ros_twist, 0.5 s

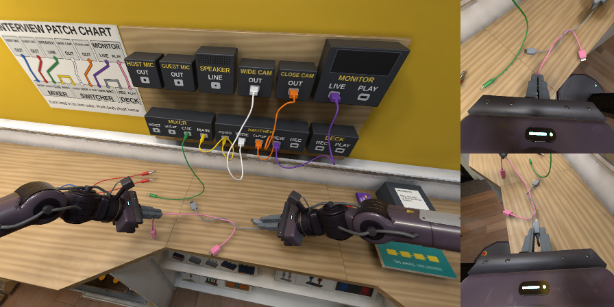R 417 -117 86, 33 69 -65, 90 -43 0, 11. L 458 211 94, 29 -59 -76, -90 -44 0, 2. Base. Head -2 44. Camera 137 -3 658, 72 -3 -70, -4 -100 0

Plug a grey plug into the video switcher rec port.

right_twist: {linear: {x: -0.013, y: -0.099, z: 0.007}, angular: {x: -0.02, y: 0.00, z: -0.02}}
right_gripper: {position: 0.000}
left_twist: {linear: {x: 0.001, y: -0.002, z: 0.018}, angular: {x: -0.01, y: 0.00, z: -0.09}}
left_gripper: {position: 0.000}
cmd_vel: {linear: {x: 0.000, y: 0.000}, angular: {z: 0.000}}
head: {pan: 0.00, tilt: 0.00}
